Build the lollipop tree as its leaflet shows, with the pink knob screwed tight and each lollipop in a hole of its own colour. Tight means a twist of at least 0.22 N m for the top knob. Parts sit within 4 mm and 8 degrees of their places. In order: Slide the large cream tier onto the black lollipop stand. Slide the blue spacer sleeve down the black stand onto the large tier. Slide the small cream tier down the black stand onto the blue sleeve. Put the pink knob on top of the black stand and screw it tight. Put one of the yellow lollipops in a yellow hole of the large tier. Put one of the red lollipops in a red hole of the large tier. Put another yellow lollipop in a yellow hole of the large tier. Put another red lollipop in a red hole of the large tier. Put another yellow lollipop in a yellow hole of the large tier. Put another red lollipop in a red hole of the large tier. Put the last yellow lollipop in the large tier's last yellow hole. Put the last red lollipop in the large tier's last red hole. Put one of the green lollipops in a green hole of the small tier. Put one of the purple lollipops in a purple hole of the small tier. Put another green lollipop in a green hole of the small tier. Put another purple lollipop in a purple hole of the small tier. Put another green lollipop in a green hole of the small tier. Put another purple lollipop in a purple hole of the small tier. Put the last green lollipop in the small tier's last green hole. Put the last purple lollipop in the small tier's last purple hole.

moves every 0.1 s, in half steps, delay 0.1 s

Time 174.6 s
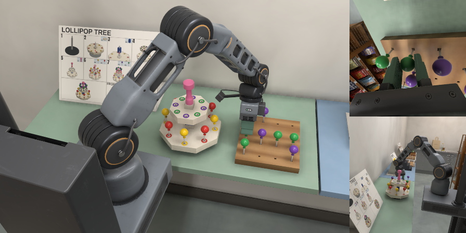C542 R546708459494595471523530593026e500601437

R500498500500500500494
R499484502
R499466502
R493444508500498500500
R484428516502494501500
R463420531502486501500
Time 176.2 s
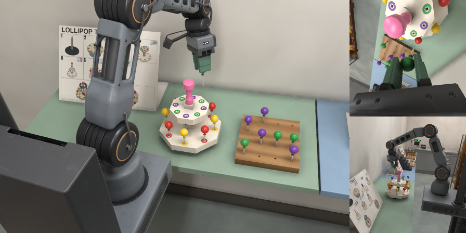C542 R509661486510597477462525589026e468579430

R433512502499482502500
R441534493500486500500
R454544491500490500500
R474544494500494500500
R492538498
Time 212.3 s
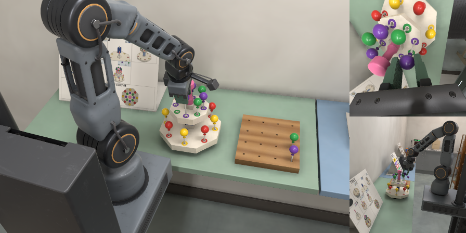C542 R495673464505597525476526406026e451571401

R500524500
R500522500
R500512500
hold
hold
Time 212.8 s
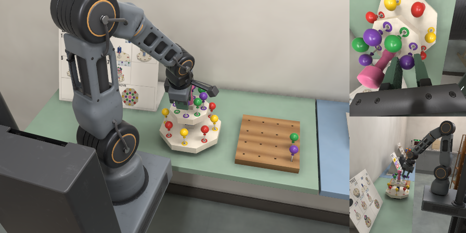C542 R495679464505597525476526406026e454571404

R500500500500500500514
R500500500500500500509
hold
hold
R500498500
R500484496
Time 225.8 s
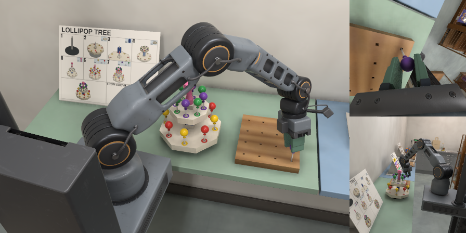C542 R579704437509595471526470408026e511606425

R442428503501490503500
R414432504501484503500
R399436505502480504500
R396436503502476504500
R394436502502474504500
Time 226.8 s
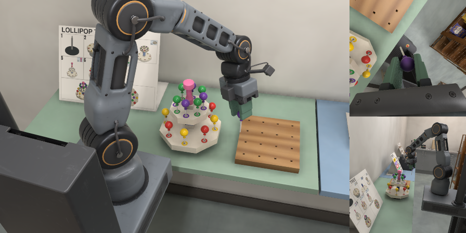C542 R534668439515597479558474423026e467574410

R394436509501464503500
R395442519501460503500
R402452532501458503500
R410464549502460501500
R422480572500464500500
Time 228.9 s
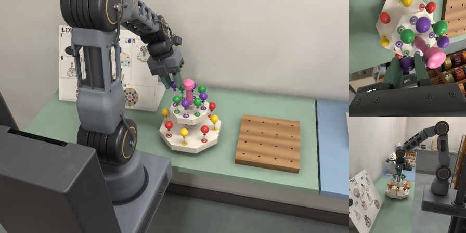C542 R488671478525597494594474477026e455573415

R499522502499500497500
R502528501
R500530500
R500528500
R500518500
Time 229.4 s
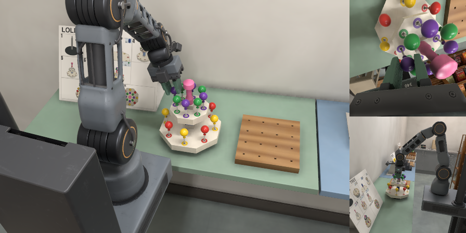C542 R488678478526596493594473477026e456574419

hold
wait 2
R500500500500500500515
R500500500500500500509
hold
hold
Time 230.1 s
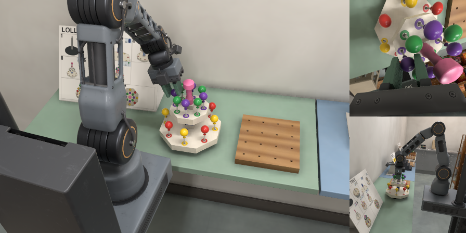C542 R488679478526596493594473477028e457574421

hold
hold
R497492501
R495478501
R487456502500500500520
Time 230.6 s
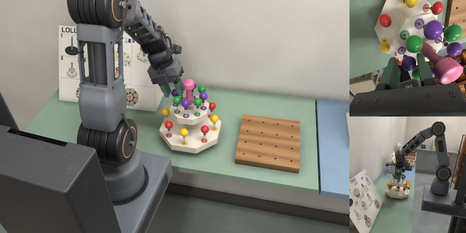C542 R488679478526596493594473477035e457574420

R481432505
R473412507
R467398508
R465396507
R466398506
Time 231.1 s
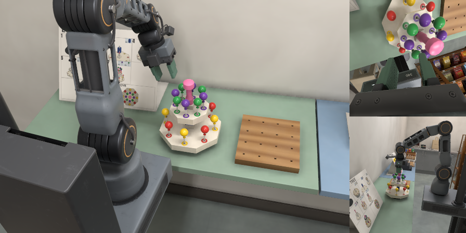C542 R482660479526596494593473477046e453572409

R474416505
R481442505
R489468503
hold
R500498500
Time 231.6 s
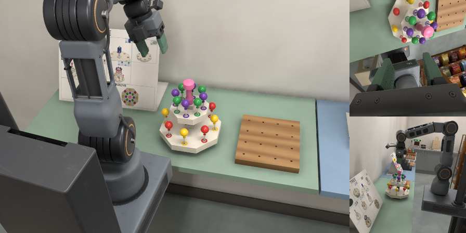C542 R475641481526596494594473477055e451571402

hold
hold
hold
hold
hold
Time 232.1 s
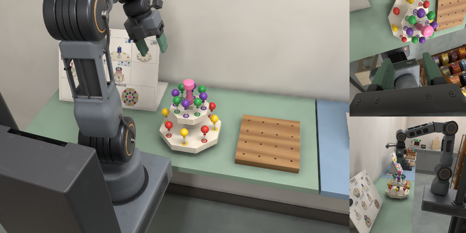C542 R475640480526596493594473477055e451571402

hold
hold
hold
hold
hold
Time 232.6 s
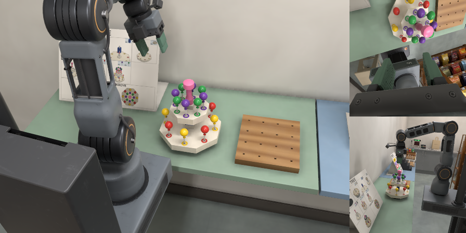C542 R475640481526596493594473477055e451571402

done
